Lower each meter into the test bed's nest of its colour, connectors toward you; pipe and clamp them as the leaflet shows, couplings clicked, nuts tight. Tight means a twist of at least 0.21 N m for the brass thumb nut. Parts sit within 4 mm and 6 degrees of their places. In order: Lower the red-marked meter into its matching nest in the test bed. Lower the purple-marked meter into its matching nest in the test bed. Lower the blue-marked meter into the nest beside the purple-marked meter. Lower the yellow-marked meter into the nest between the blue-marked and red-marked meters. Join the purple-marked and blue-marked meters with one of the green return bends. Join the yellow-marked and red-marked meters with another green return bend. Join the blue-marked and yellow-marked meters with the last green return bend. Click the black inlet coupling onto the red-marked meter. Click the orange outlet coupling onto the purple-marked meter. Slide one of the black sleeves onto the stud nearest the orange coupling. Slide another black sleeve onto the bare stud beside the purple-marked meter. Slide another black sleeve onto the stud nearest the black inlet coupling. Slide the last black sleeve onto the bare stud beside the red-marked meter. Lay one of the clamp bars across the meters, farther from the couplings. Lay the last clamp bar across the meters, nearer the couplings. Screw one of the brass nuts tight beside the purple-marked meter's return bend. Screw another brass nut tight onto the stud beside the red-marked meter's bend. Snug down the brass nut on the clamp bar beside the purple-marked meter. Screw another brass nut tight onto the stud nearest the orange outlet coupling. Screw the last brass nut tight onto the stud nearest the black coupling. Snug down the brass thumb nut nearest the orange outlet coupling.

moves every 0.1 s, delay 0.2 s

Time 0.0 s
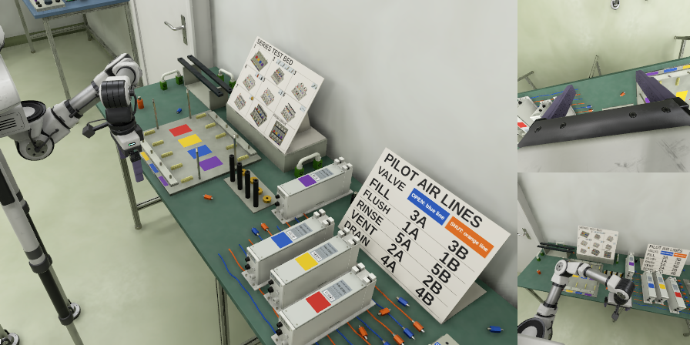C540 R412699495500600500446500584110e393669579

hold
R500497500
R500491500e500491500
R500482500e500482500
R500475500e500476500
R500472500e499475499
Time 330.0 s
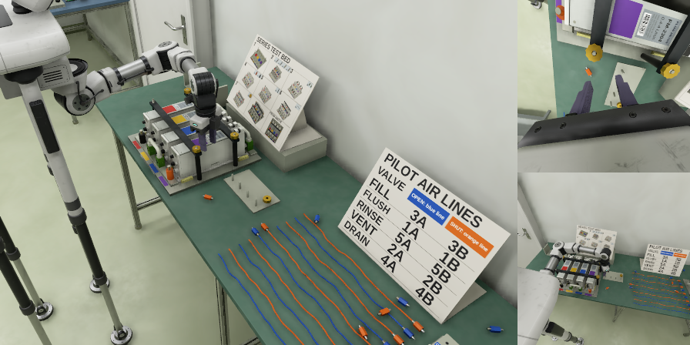C540 R461727557500600500546500589042e418683638

R551521477500460499500
R551521477500459499500
R551521478500459499500
R551522477500459499500
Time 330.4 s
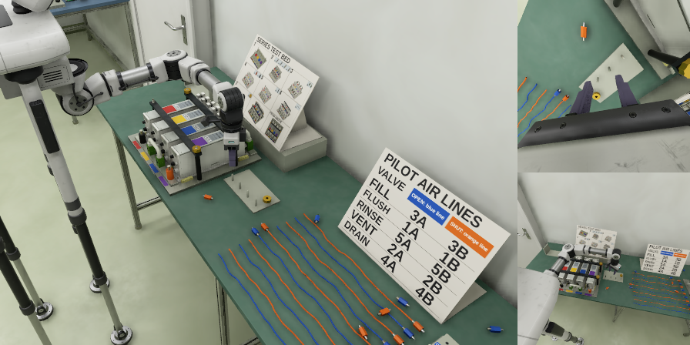C540 R484736546499600500484500599042e430685618

R547528479500463499500
R541534481500468498500
R530535487500476498500
R517532493500486499500
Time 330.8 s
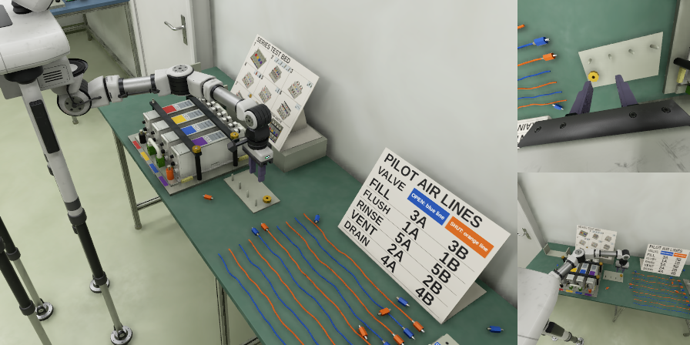C540 R501746539499600500440499580042e435689602

R508524497499494499500
R503517499500498499500
R501510500500499499500
hold
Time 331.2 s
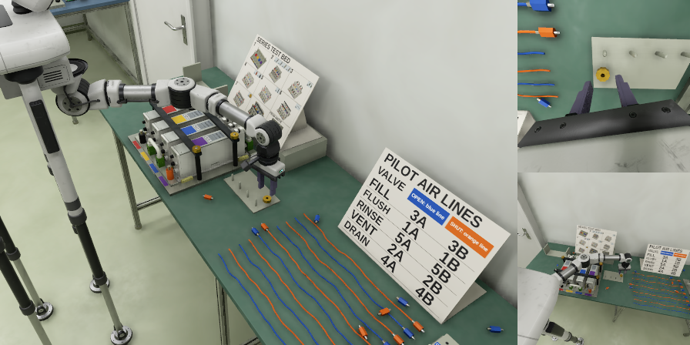C540 R508757536500600499426500568042e436695591

hold
hold
R501506499
R501514499
R501518499
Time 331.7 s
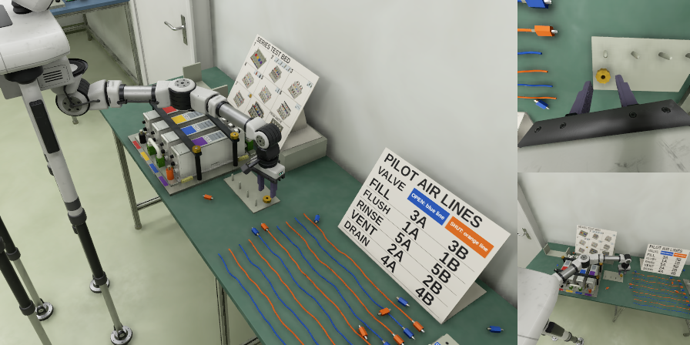C540 R508759536500600500426500567042e436696592

R500517500
R500514500
R500510500
R500505500
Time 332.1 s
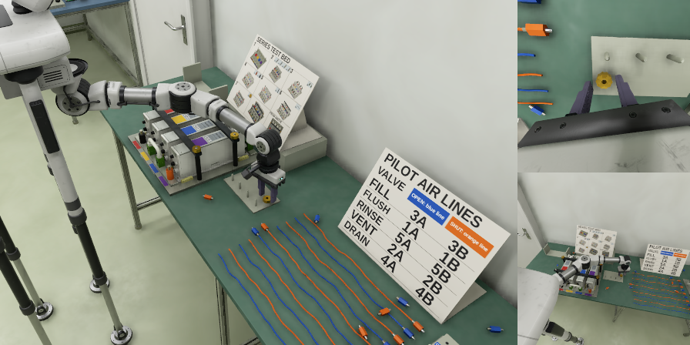C540 R508765535500600500426500567042e436699591

hold
hold
hold
R500500500500500500460
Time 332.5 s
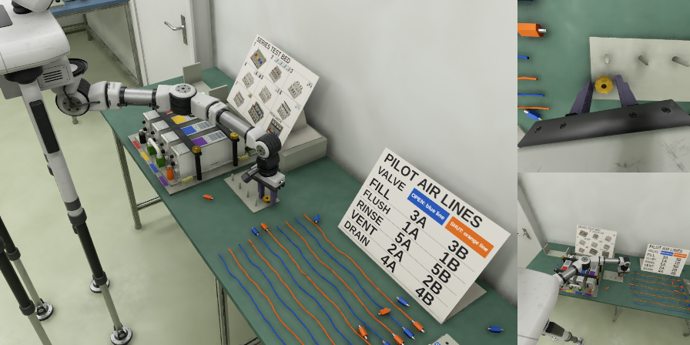C540 R508768535500600500426500567042e436701590

R500500500500500500460
R500500500500500500460
hold
R500500500500500500470
hold
R500493500
R500481500
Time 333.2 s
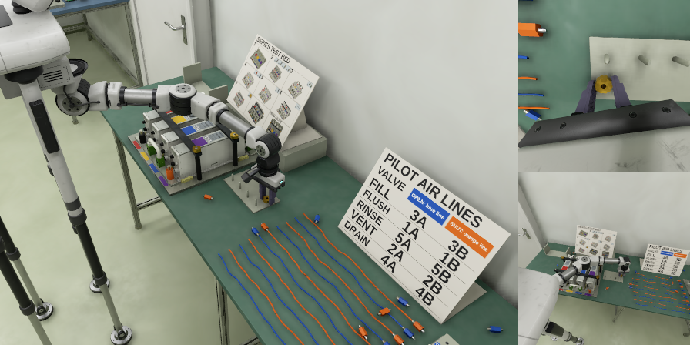C540 R508768535500600500426500567029e436701590

R498466503500497500500
R494453506500492500500
R488447512500485500500
R482449517500479501500e494477531
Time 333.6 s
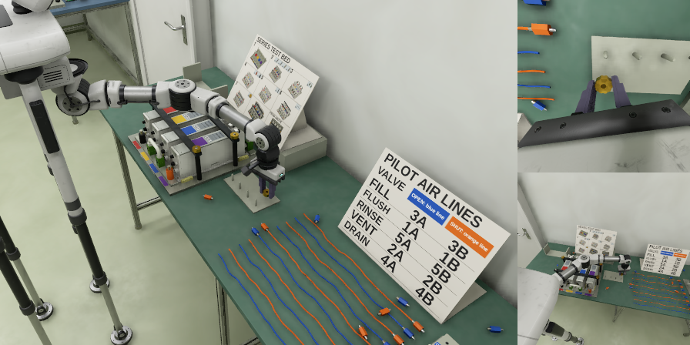C540 R507758536500600500424500565029e436697592

R477456522500472501500
R472463526499467501500
R469469530500462501500
R466475533500459501500
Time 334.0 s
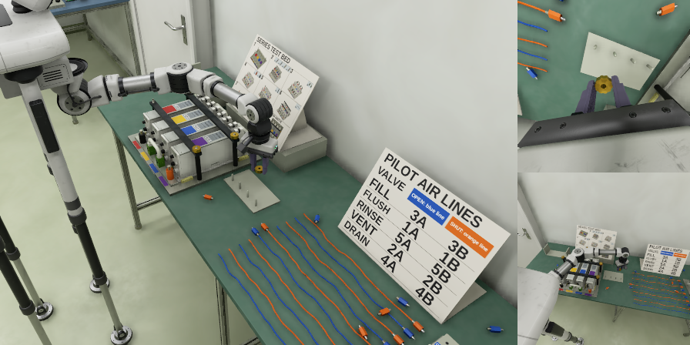C540 R500738543501600500407501537029e434687604

R465481534500457501500
R463486535499456501500
R463489535499456501500
R463492535500456501500
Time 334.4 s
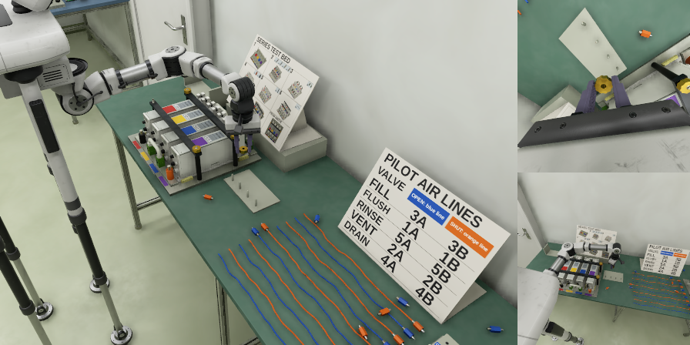C540 R486729557501600500402501480029e427681622

R464494535500456501500
R464496535500456501500
R464497535500455501500
R464497535500455501500
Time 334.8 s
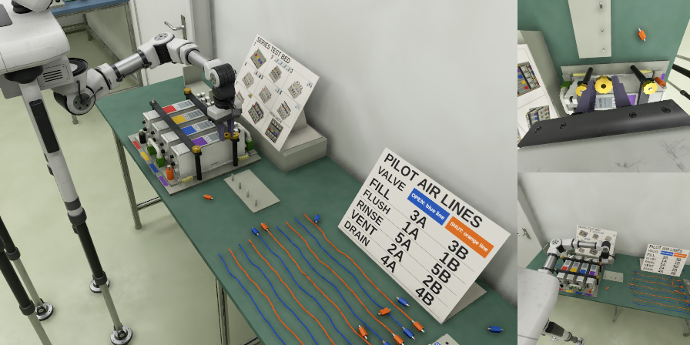C540 R471725571501600500432500427029e416676640

R463496535499456501500
R464496535499456500500
R464496535500456501500e455491527
R464496535500456501500
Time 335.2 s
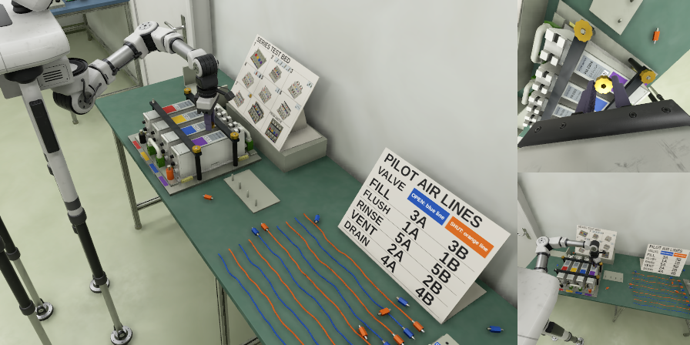C540 R456724586500600499488500401029e400672654

R464496535500456501500
R464496535500456501500
R464496535500456501500
R464496534500456500500e446497513
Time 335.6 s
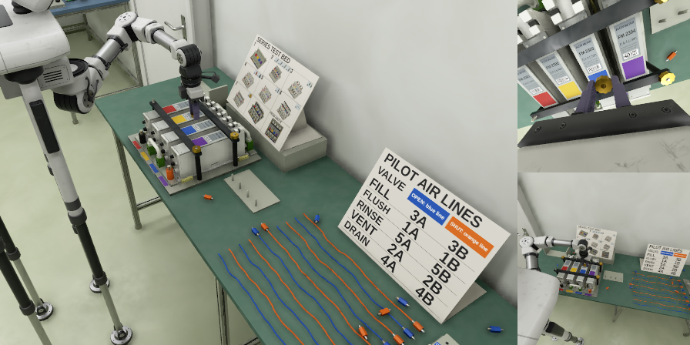C540 R441723600500600500549500413029e380667664

R464496534500456500500e447508513
R464496535500457501500e446505508
R464496535500457501500e442495501
R464496535500456501500e440490495
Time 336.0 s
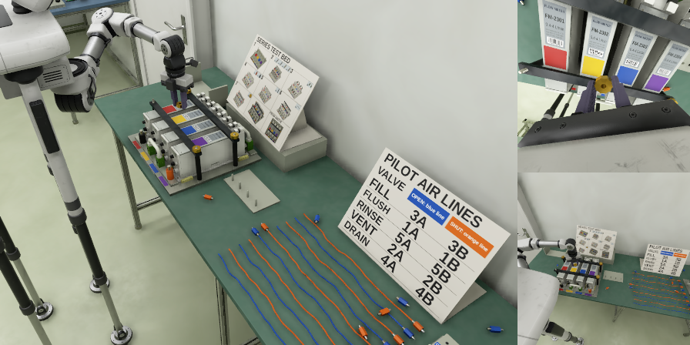C540 R426721614501600500591499458029e357665670

R464496534500456501500e440491491
R464496535500457501500e441492487
R465498534501458501500e444492484
R466502533501459500500
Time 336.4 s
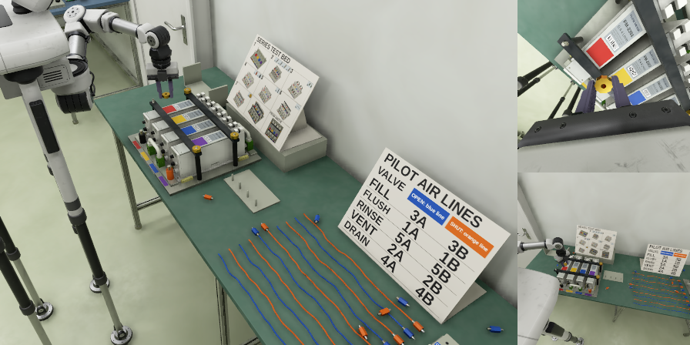C540 R411719629500600499598500519029e333663669

R471509527500465500500
R479517520500475500500
R488520512500485501500
R495517505500493501500
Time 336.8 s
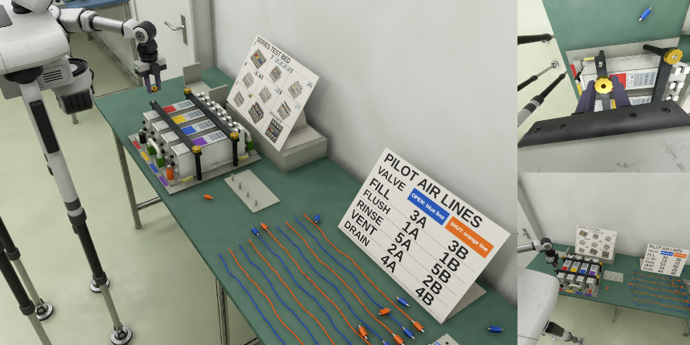C540 R398721641501600500574500567029e311661661

R499510501
R500505500
R500501500
hold
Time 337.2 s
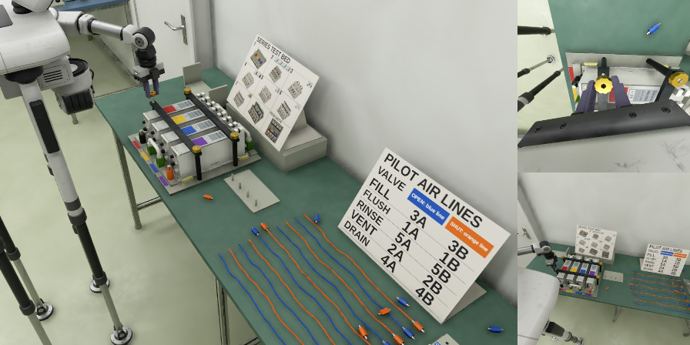C540 R396728643499600500568501574029e308662660

hold
R500504500500496499500
R500508500501492499500
R500510500500493499500
R500510500500497500500
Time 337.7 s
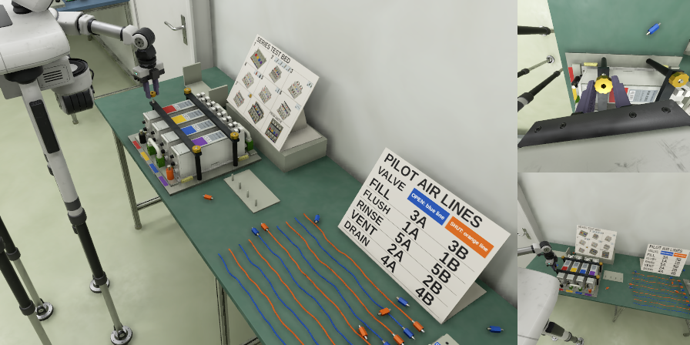C540 R396728643500600500566500575029e308662660

R500510500
R500510500
R500506500
hold
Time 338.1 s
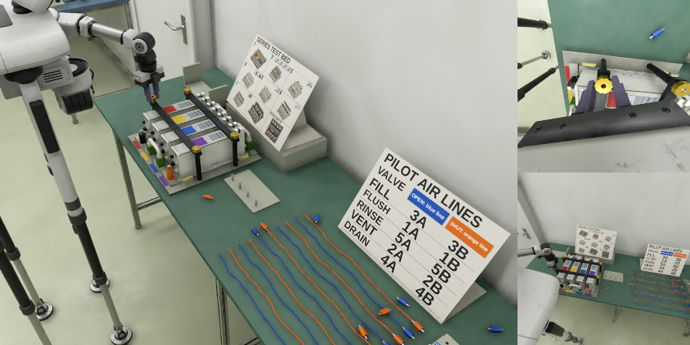C540 R396733643500600500562500579029e308663661

hold
R500501500500524500500
R500502500500548500500e499522508
R500502500500561500500
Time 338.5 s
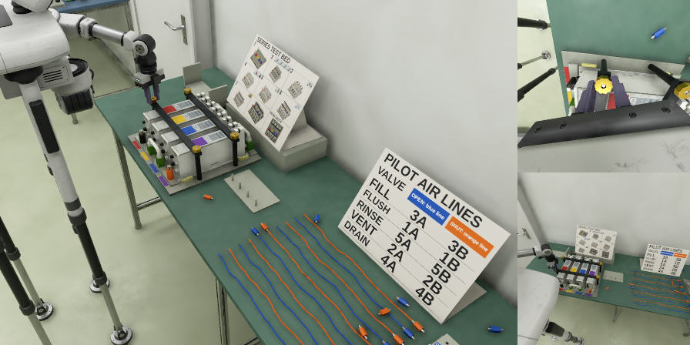C540 R396734643500600500562500579029e308663661

R500502501501562500500
R500502501501562499500
R501502501500562500500e501524507
R501502501500562500500
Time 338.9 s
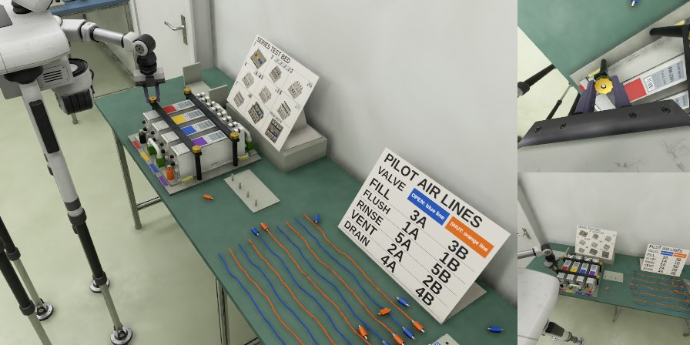C540 R396734643500600500599500515029e308672664

R501502501500562499500
R501501500500562499500
R501501500500562500500
R501501500500562500500
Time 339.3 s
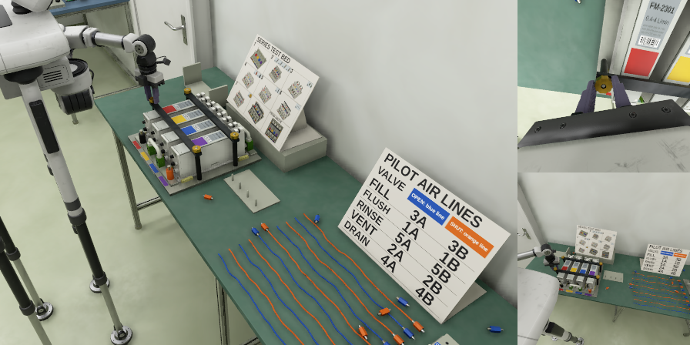C540 R396734643500600500575500434029e309680666

R502501500500562499500e502523504
R502501500500562499500e502513502
R502501500500562499500e499501500
R502501500500562500500
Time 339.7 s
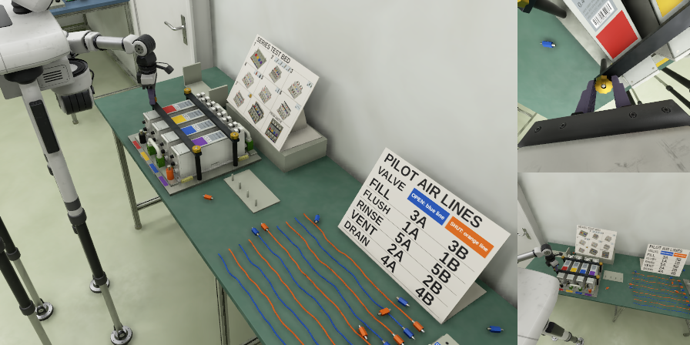C540 R396734643500600500498500400029e310688668

R501501499500562500500e501505501
R501501499500562499500e498498499
R501501499500562499500
R501501499500562500500e501504501
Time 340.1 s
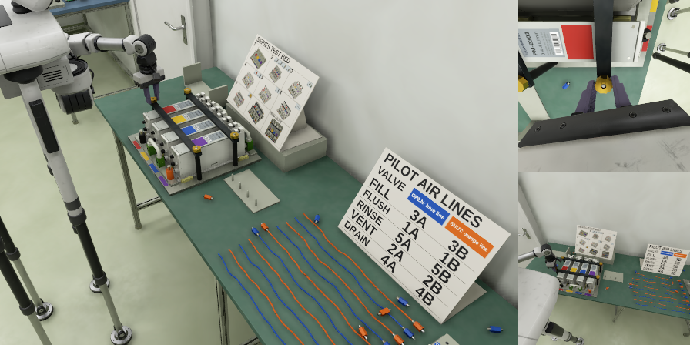C540 R396734643500600500423500437029e310689668

R501501499500562500500e501495499
R501501499500562500500
R501501499500562500500e502505501
R500501499500562500500e498499500
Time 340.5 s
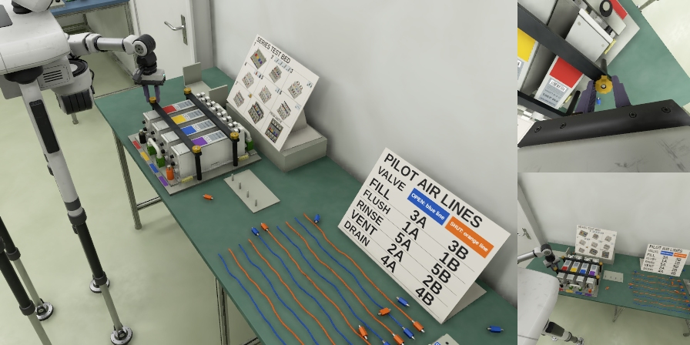C540 R396734643500600500402500518029e310688668

R500501499500561500500e500495499
R500501499500561500500
R500501499500558500500
R500501499500538500500
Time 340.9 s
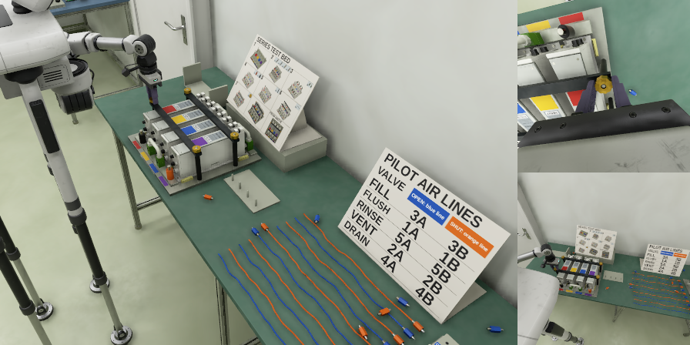C540 R396734643500600500451500587029e310688668

R500501499500515500500
R500501500500503500500
hold
hold
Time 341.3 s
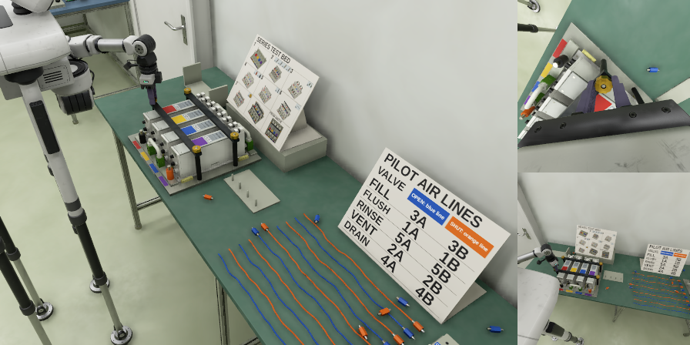C540 R396734643500600500503500600029e311692668

R500501500500500500510
R500501500500500500508
hold
hold
R500500500500495500500
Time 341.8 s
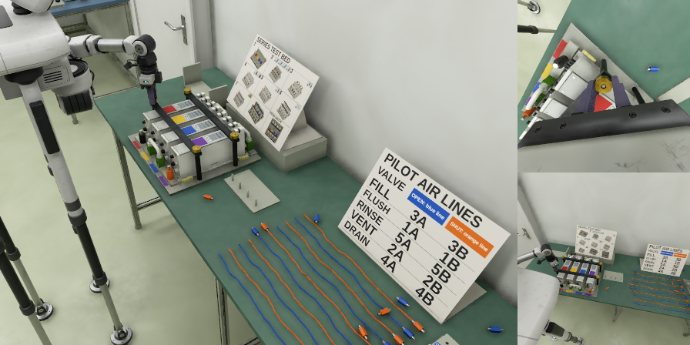C540 R396734643500600500504500600034e311692668

R500499500500475500500
R500500500500454500500
R500500500500442500500
R500500500500439500500
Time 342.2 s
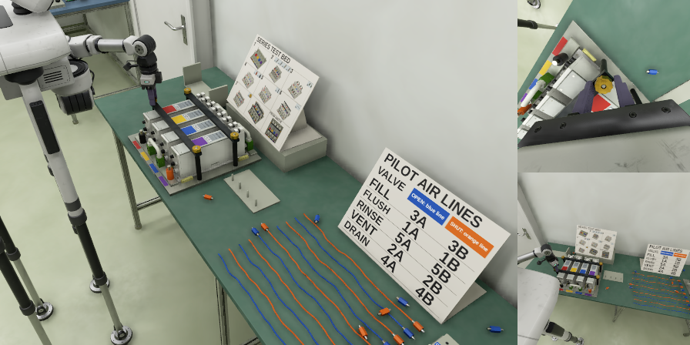C540 R396734643500600500490500600037e310691668

R500500500500439500500
R499500500500439500500
R500500500499439500500
R500500500499438499500
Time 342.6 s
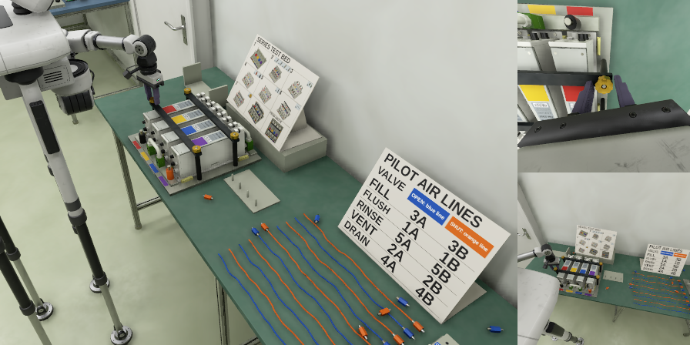C540 R396734643500600500419500559037e309684667

R500500500500438500500
R500500500500439500500
R500499500500439500500
R500500500500439499500
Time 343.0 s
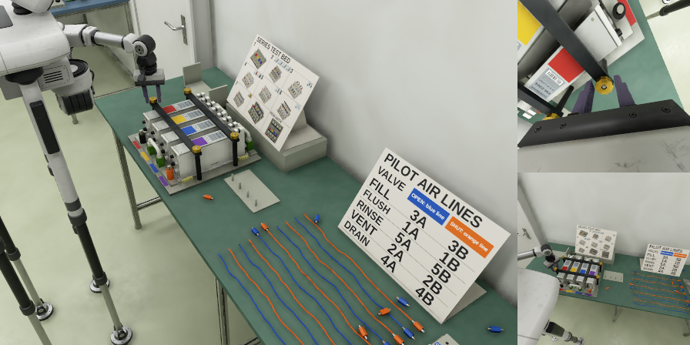C540 R396734643500600500403500476037e308676665

R500500500500439500500
R500500500499439500500e499492498
R500499500500439500500e499497500
R500500500500439499500e499502500
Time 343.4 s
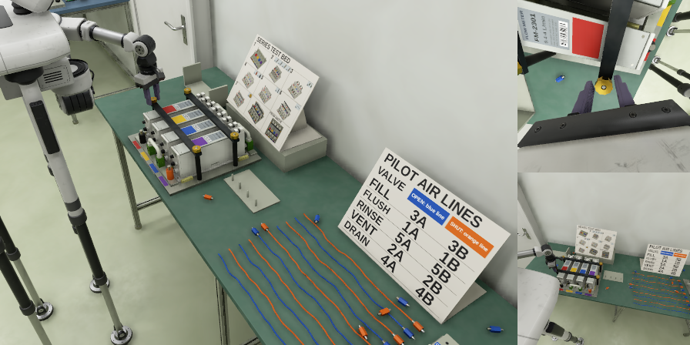C540 R396734643500600500455500410037e308667662

R500500500500439500500e499500500
R500500500500439500500e499499500
R500500500500439500500e500500500
R500500500500439500500
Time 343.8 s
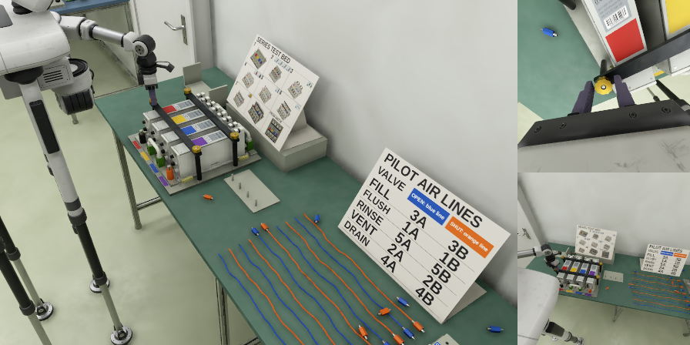C540 R396734643500600500540500408037e308666662

R500500500500439500500e500502501
R500500500500439500500
R500501500500439500500e499504502
R500500500500438500500e499500500
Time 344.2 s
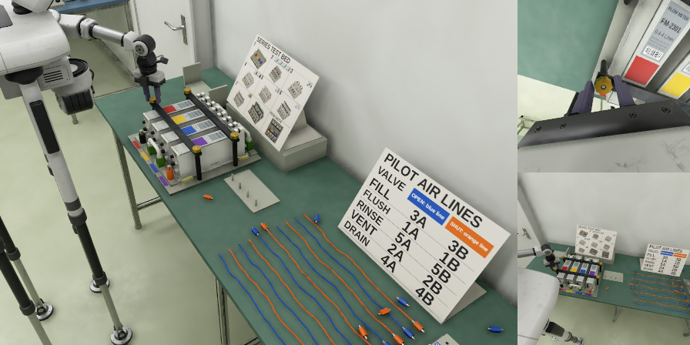C540 R396734643500600500596500471037e308665662

R500500500500438500500
R500500500500443500500
R500500500500463500500
hold
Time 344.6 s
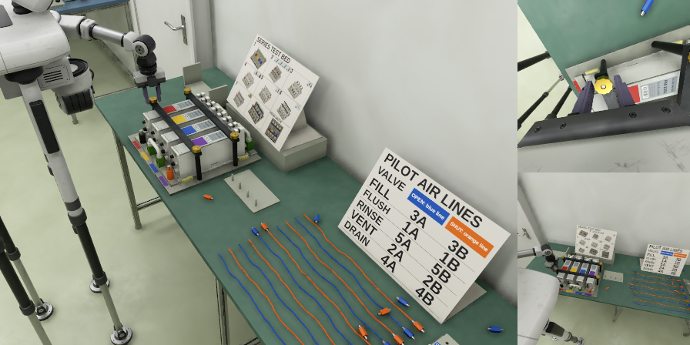C540 R396734643500600500584500555037e308664661

hold
R500500500500500500500
hold
hold
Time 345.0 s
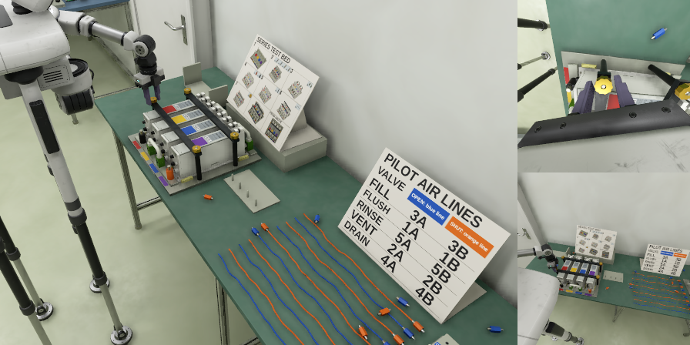C540 R396734643500600500561500579037e309660659

R500500500500500500463
hold
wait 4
R500500500500504500500
R500500500500524500500e498514506
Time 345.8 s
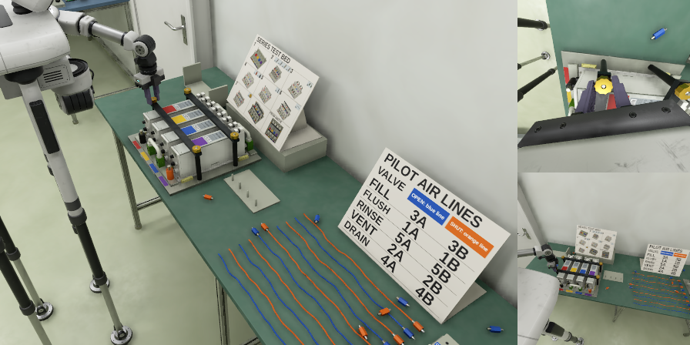C540 R396734643500600500561500579029e309660659

R500500500500547500500
R500500500500559500500
R500500500500561500500
R500500500500561500500
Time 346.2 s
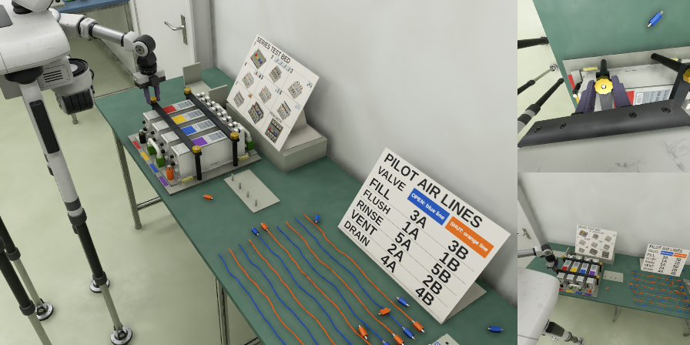C540 R396734643500600500584500555029e308664661

R501500501500561500500
R501500501500561500500e501523507
R501499500500561500500
R501499500500561500500
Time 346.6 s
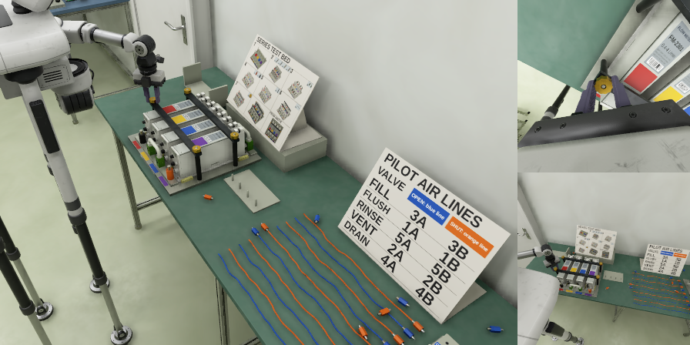C540 R396734643500600500596500472029e308673664

R501499500500561499500
R501499500500561499500
R501499500500562500500e504522505
R502499500500562500500
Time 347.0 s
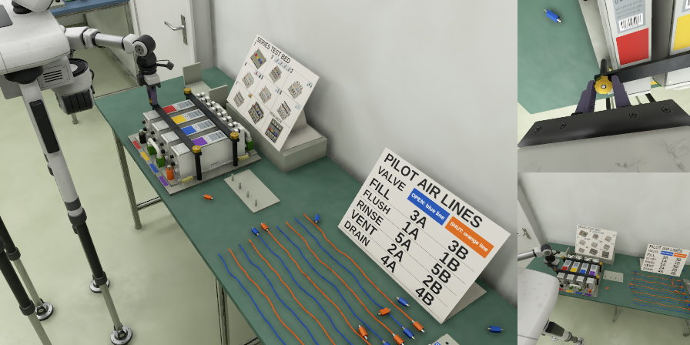C540 R396734643500600500541500409029e308682666

R502499500500561499500
R502499500500561499500e499499500
R501499499500561499500
R501499499500561499500e501503500
